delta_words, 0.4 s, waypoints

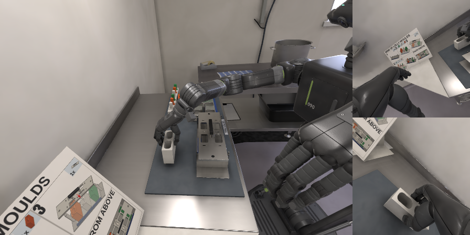R -67 462 540, 0 100 0, -100 0 -4, 34, tips 17 20 124, 20 70 125, 4 69 125, -13 67 122, -27 66 109. L 182 232 172, 0 100 0, 99 0 11, 96, tips 15 12 123, 21 -106 124, 4 -106 125, -13 -107 122, -28 -104 102. Base. Camera 534, -4 54 84, 100 8 0

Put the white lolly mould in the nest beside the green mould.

R right 19 up 64 away 40 ccw 11 close 15t500534489i500480494m501489497r501496499l500498500 L right 1 tipaway 0
